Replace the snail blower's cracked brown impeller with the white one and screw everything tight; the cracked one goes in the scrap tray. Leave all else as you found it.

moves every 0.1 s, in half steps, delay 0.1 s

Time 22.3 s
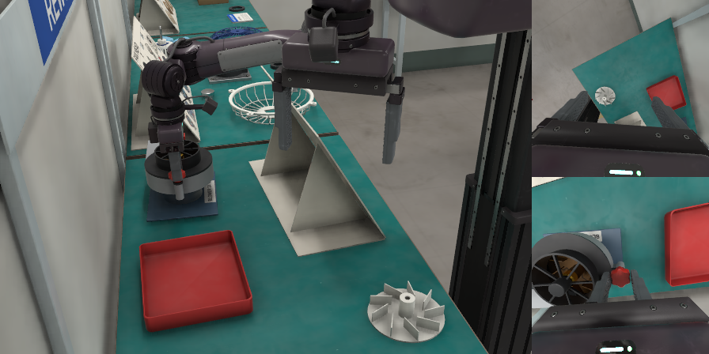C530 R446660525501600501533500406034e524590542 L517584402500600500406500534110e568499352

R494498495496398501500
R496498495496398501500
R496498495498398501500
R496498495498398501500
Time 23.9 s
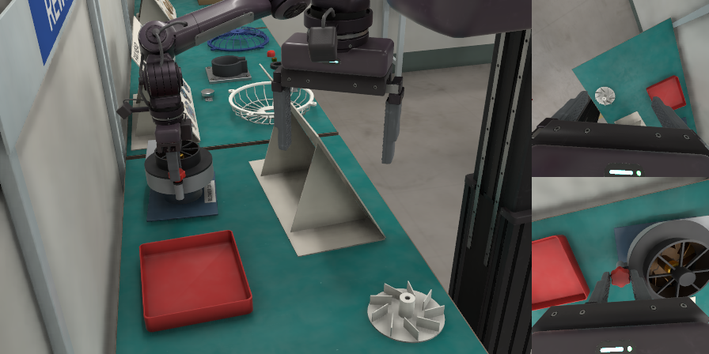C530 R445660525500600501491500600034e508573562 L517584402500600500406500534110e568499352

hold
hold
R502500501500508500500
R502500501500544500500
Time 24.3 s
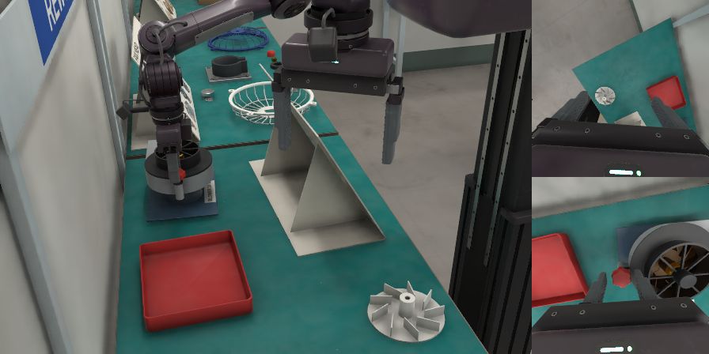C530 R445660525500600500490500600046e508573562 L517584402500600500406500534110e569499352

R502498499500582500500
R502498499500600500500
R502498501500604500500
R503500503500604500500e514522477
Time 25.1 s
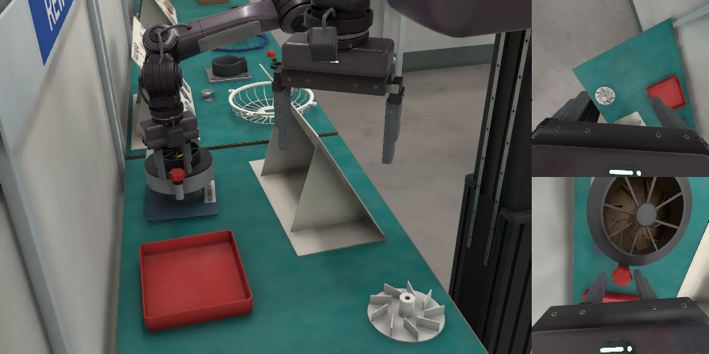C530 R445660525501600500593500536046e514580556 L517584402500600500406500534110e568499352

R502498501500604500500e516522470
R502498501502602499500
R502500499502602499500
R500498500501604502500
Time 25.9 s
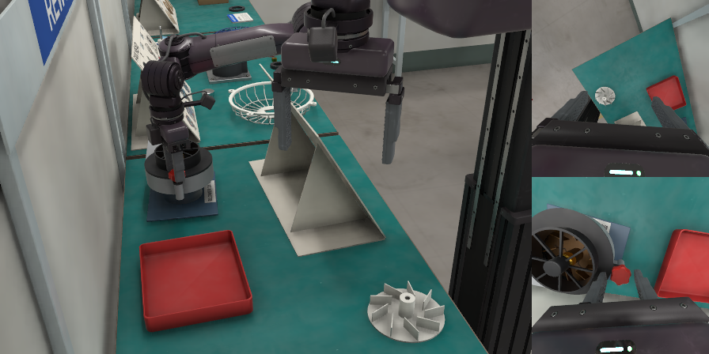C530 R445660525500600499526499403046e525591541 L517584402500600500406500534110e568499352

R502498499502602499500
R500498500501602502500
R502500501501600502500
R502498501500602500500
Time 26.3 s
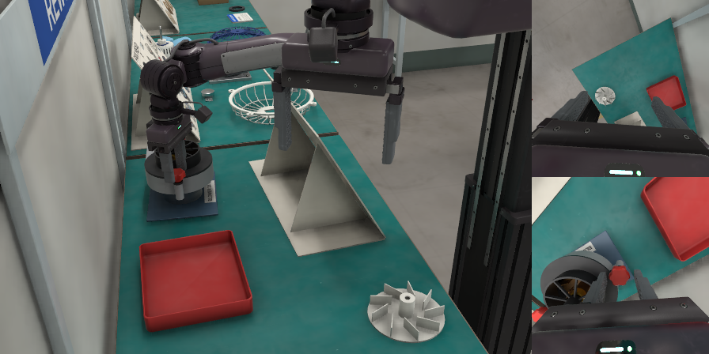C530 R445660525501600500459500409046e530593536 L517584402500600500406500534110e568499352

R500498500500602500500
R500498500502602501500
R502498501502602501500
R502498501500602500500
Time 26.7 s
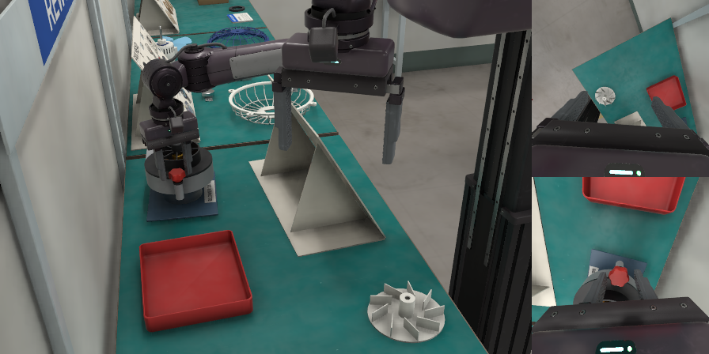C530 R445660525501600500403501474046e535595532 L517584402500600500406500534110e568499352

R500498500500600500500
R501498502502602501500
R501498502502602501500
R502498501500602500500
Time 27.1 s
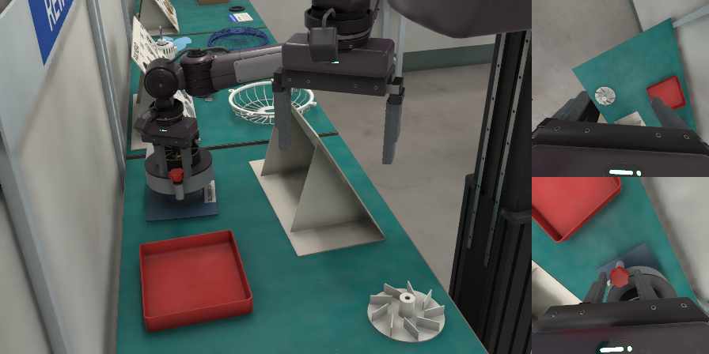C530 R445660525500600500413500550046e535595529 L517584402500600500406500534110e568499352

R502498501500602500500
R501498502500602500500
R500498500502594499500
R502498499502558499500
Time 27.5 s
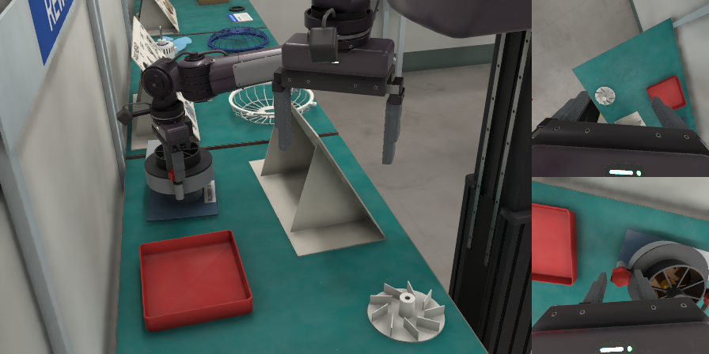C530 R445660525501600499473501596046e533594526 L517584402500600500406500534110e568499352

R502500501501520502500
hold
R502498501500498500460
R501498502500498500460
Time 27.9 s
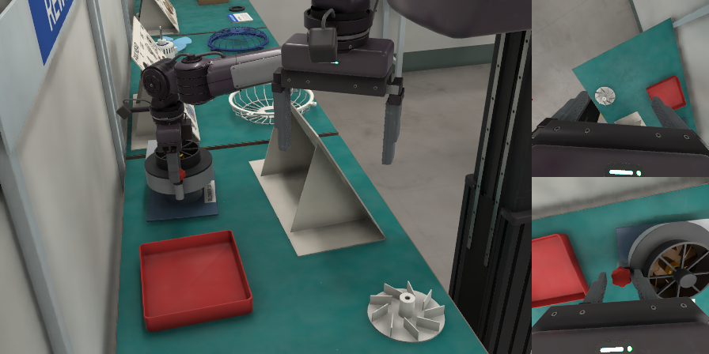C530 R445660525500600500490500600046e533594526 L517584402500600500406500534110e568499352

R501498502500500500460
R502500501500500500460
hold
hold
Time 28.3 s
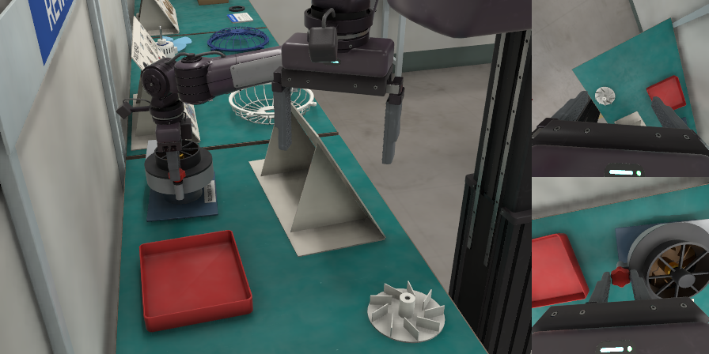C530 R445660525500600500490500599033e533594526 L517584402500600500406500534110e568499352

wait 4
R502500499500456500500
R502500501500410500500
R502500501500396500500
R501500502500396500500
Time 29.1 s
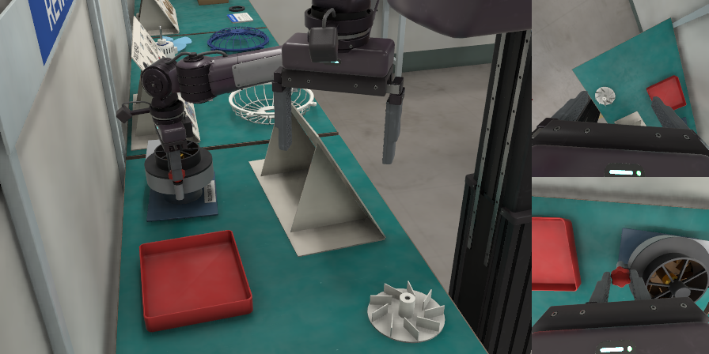C530 R445660525500600500458500591033e534594527 L517584402500600500406500534110e568499352

R501500502500394500500
R501500504500394500500
R499500504500396500500
R499500504500396500500e489498518
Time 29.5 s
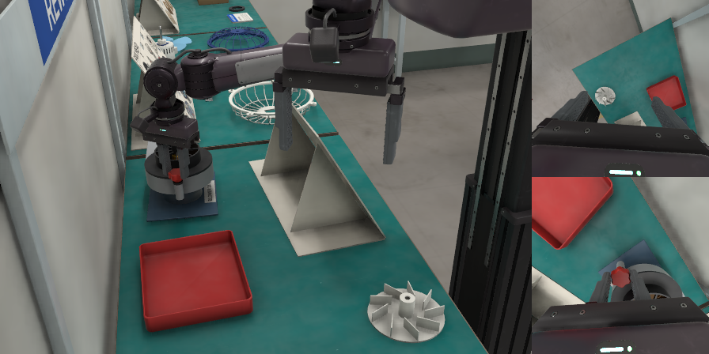C530 R446660525500600500403500523033e536595530 L517584402500600500406500534110e568499352

R499500504500396500500
R499498504500394500500
R497498503500396500500
R497498503500396500500
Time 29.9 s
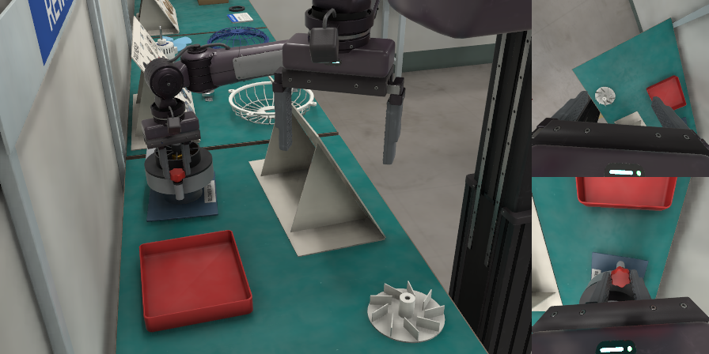C530 R446660525501600500416500446033e534594533 L517584402500600500406500534110e568499352

R495498504501396502500
R494498502501396502500e468488526
R494498502501394502500
R494498500499394502500
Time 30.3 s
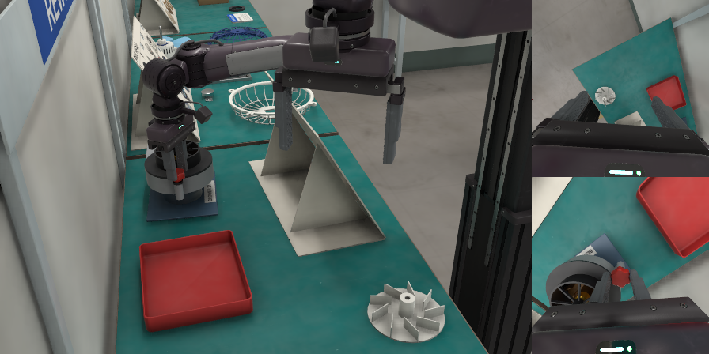C530 R446660525501600500479500402033e528592537 L517584402500600500406500534110e568499352

R494498500499396502500
R493498498499396502500
R495498497499396502500
R495498497496394501500
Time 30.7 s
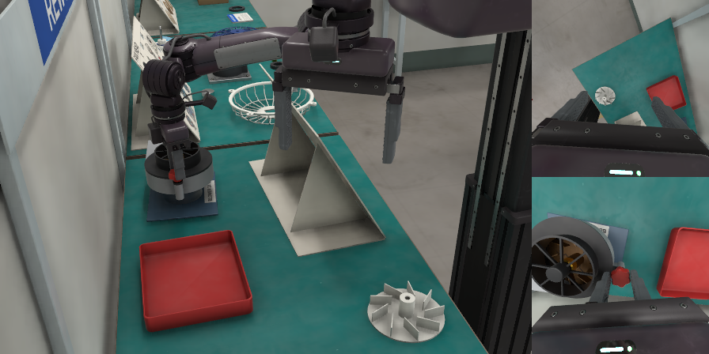C530 R446660525501600501556500417033e522589544 L517584402500600500406500534110e568499352

R495498497496396501500
R496498495498396501500
R496498495498396501500
R498498494498396501500
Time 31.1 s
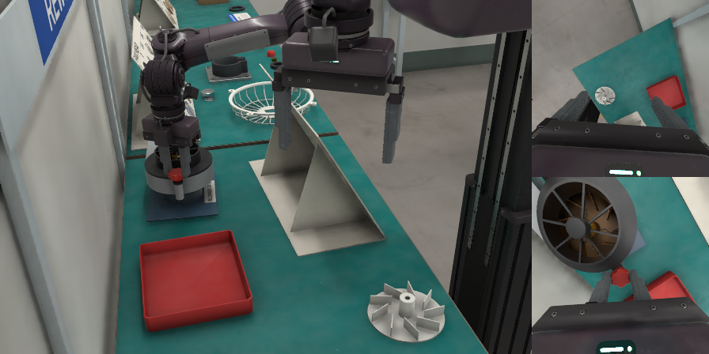C530 R446659526500600501598500482034e517584552 L517584402500600500406500534110e568499352

R498498494498394501500
R500498492498394499500
R500498494498396499500
R500498494498396501500
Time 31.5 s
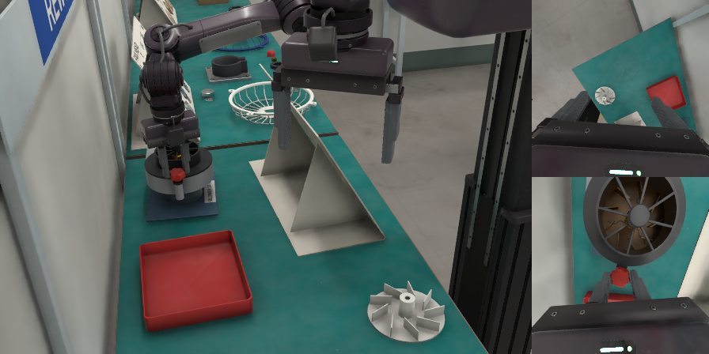C530 R446659526500600500581500558033e512579558 L517584402500600500406500534110e568499352

R502498493498394501500e482482510
R502498493498394501500
R503498495498396501500
R503498495498396501500
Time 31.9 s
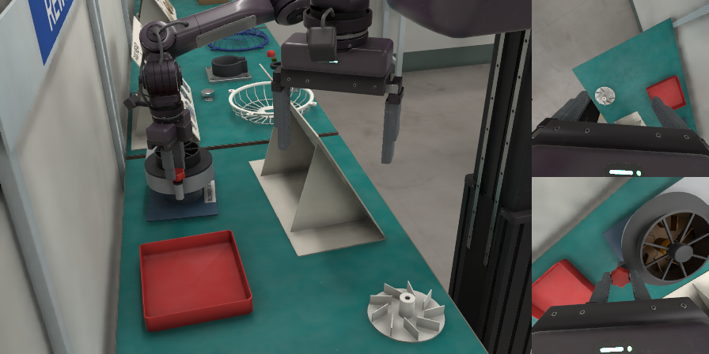C530 R445659525500600500524500597033e510576561 L517584402500600500406500534110e568499352

R503498495500394500500
R503498497500402500514
R503498497498440499512
R502498499498480501500
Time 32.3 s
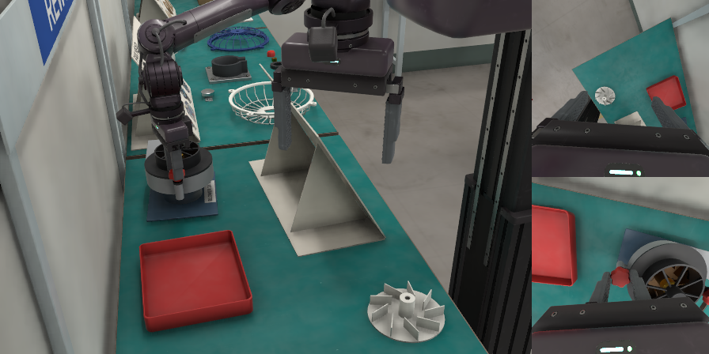C530 R445659525500600500445500583033e506570564 L517584402500600500406500534110e569499352

R502498499500496500500
hold
R502498499
R502498499498508501500e502508491
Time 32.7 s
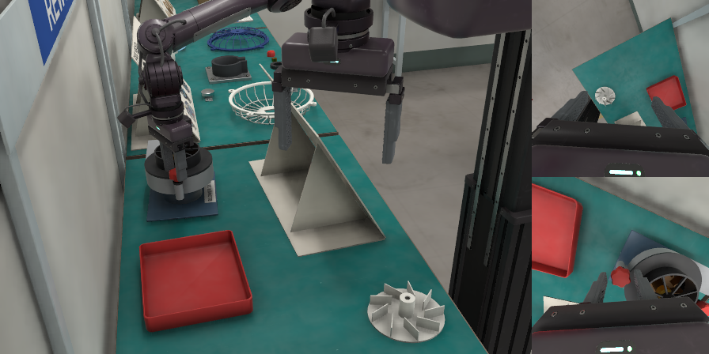C530 R445659525500600500441500581045e506570563 L517584402500600500406500534110e569499352

R502498499500546500500
R502498501500586500500
R502498501500604500500
R502500501500608500500
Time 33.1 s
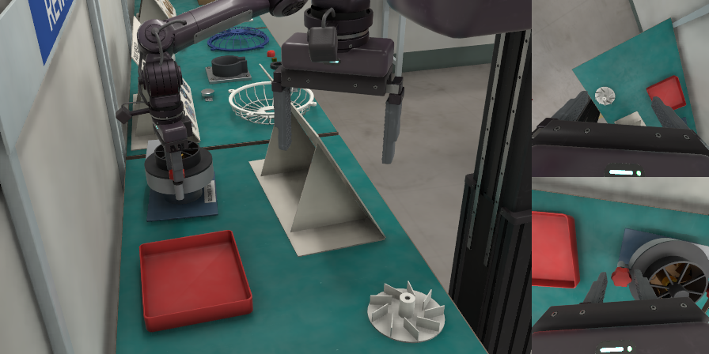C530 R445659525500600500481500598045e508574562 L517584402500600500406500534110e569499352

R502500499500608500500
R502500499502606499500e514522477
R502500499502606499500
R502500501500606500500
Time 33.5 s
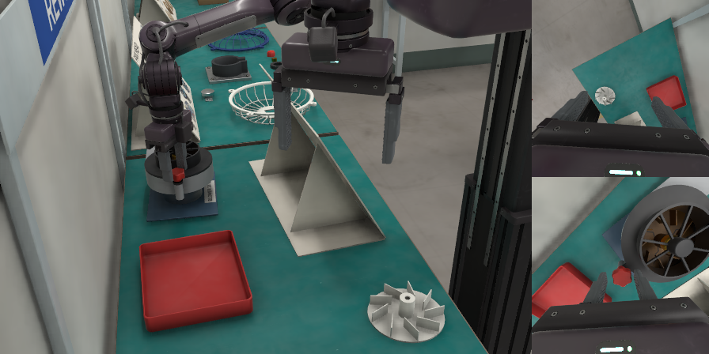C530 R445659525501600500550500587045e511577559 L517584402500600500406500534110e569499352

R502498501501608502500
R502498501502608499500
R502498501500606500500e515522468
R504498501500606500500
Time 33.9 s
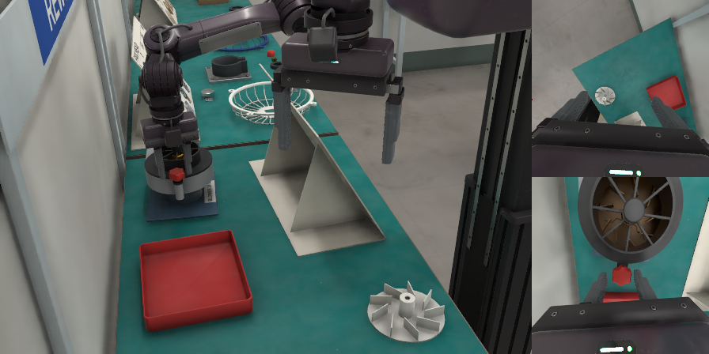C530 R445659525501600500599499513045e516583553 L517584402500600500406500534110e568499352

R504498501502606499500
R502498499502606499500
R502500499500606500500
R502500501500606500500
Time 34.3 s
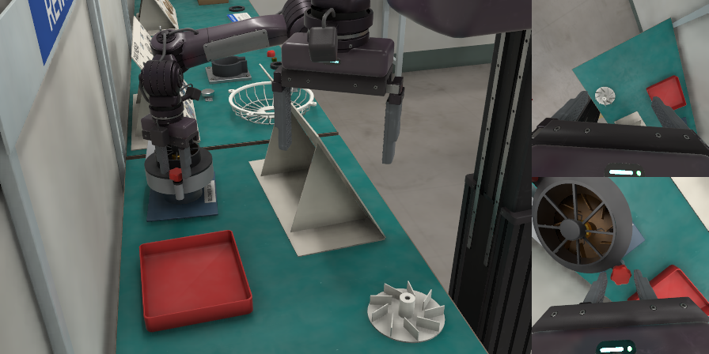C530 R445659525501600500577499437045e521588546 L517584402500600500406500534110e568499352

R501498502502606501500
R502498499502606501500
R502498499500606500500
R502498499500606500500
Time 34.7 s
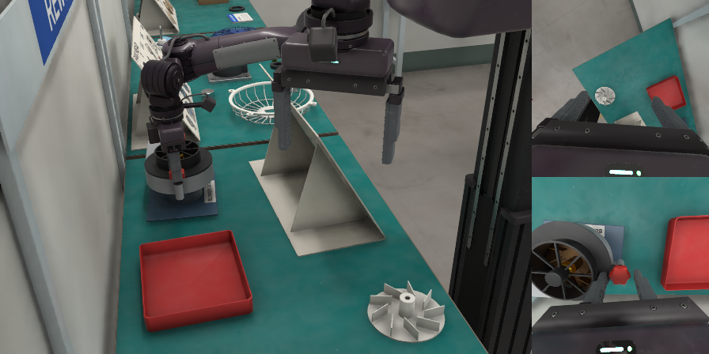C530 R445660525500600500517500401045e525591540 L517584402500600500406500534110e568499352

R500498500501606502500
R501498502501604502500
R501498502500606500500
R502498501502606499500
